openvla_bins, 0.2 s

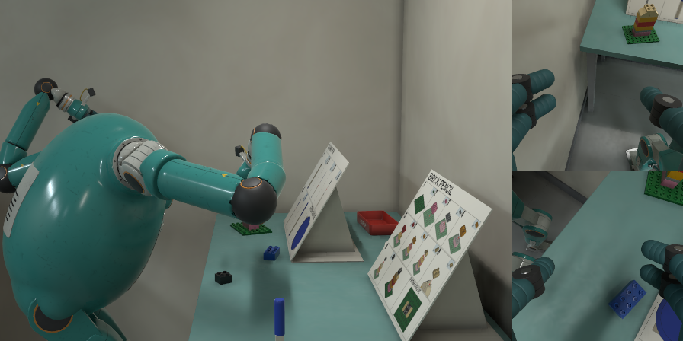R -38 77 1808, -26 66 70, 80 -26 54, 73, tips 0 -46 145, 12 44 146, -12 44 147. L -463 -127 2185, 81 53 23, 17 16 -97, 72, tips 0 45 145, 12 -44 147, -12 -44 147. Base. Camera 548, -1 -99 -17

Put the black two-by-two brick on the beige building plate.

124 136 107 135 125 130 148 128 128 128 128 128 128 128 128 128 128 128 128 128 128 128 146 128 128 128 128 128 128 128 128 128 128 128 128
